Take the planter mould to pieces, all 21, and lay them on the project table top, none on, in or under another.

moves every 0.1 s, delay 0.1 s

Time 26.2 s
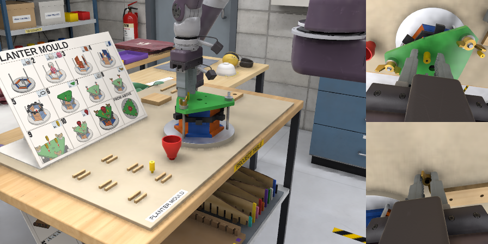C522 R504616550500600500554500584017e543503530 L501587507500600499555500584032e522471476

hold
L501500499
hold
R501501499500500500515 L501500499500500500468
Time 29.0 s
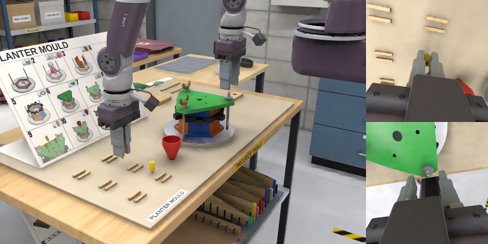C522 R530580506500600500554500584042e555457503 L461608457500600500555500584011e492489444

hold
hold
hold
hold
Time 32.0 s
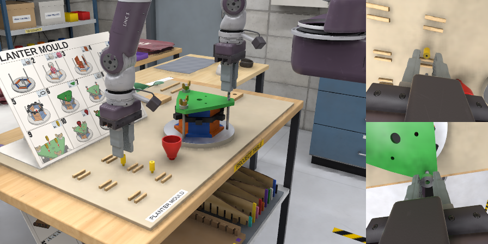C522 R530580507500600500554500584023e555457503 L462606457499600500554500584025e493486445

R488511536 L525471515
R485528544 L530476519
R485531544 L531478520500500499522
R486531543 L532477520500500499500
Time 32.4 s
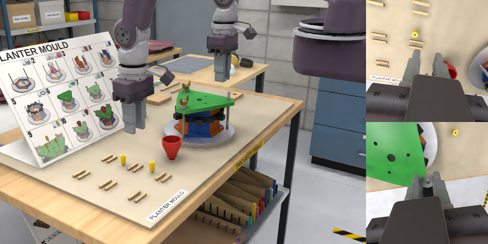C522 R525580519501600499554500584023e554460512 L471593462499600500554501584025e499473448

R487531542 L534477519
R487531542 L534477519
R486531543 L534478519
R485531543 L535484520
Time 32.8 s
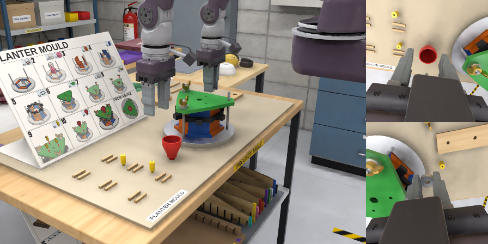C522 R519594537501600499554500584023e549474524 L484584470499600500554501584047e509463453

R486531543 L535491521
R487530540 L535497521
R488526535 L532500518
R493516522 L520501511
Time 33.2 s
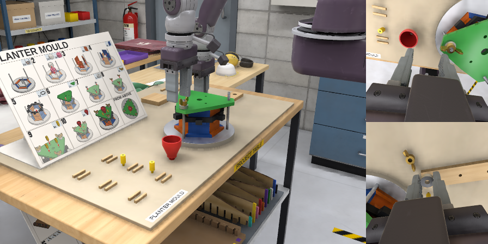C522 R513607555501600499554500584023e547491534 L498579479499600500554501584047e518458459

L508501504
hold
hold
L501499499
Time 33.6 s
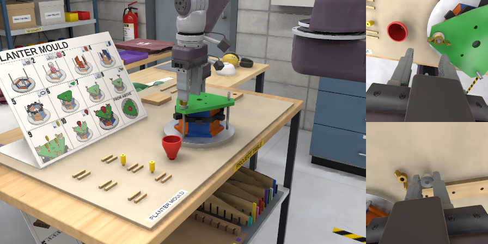C522 R511611561500600500554500584023e548498537 L503580482499600500554501584047e521458462

hold
hold
hold
R500499499
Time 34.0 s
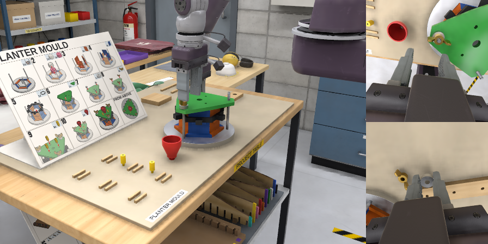C522 R511611560500600500554500584023e548498537 L503580482499600500554500584047e521458462

hold
hold
hold
R501507499 L500510500
R501514499 L500520500
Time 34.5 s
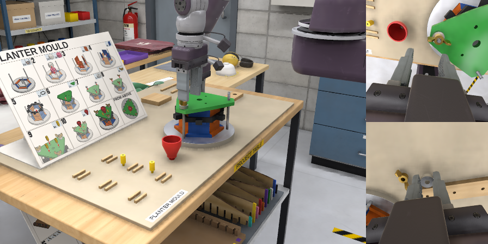C522 R511611560500600500554500584023e547498537 L503580482499600500554500584047e521458462

R501514499 L500517499
R500508500500500501500 L499508502
R501503499 L494501513
R501501499500500501514 L487499524
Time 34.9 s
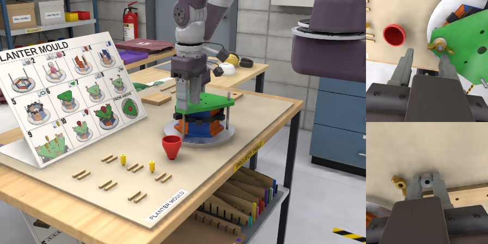C522 R511616560500600500554500584023e547503537 L502586482500600500554500584047e519463464

R501500500500500500500 L472499521
L459499510501500500500
L467499486
L486499467
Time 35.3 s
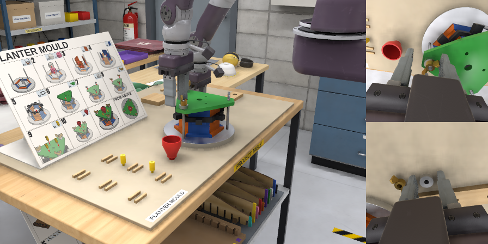C522 R511617561500600500554500584037e547504537 L492586490500600500555500584048e515468465

R501498497 L515499462
R502496497 L538499468
R502487498 L545499490
R501476499 L535498515
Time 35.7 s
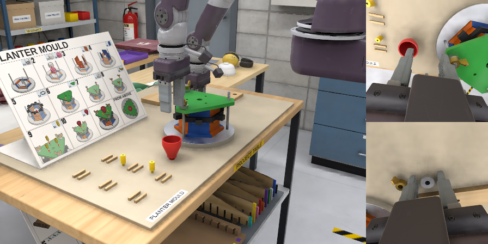C522 R511617560500600500554500584037e547503537 L494586477500600501554499584047e514464459

R497466493 L510499533
R493460487 L485499538
R490458481 L463499526
R488459477500500499510 L456499506
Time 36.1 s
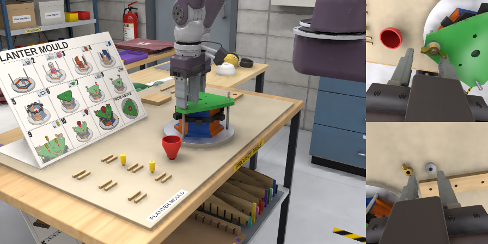C522 R510604558499600500554500584037e547491535 L500586487500600499555501584047e518465466

R488459475 L470499481
R489459474e500484490 L493498464e487492483
R489462471 L521498462
R488468469 L541499472
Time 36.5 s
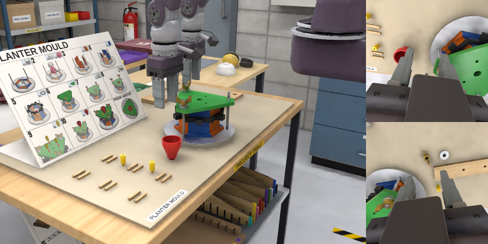C522 R504587549500600500554500584047e548478527 L488586483501600500554500584048e512466461

R486483467 L543499496
R484498469 L531499519
R489504481 L504499535
R496502493 L479500538
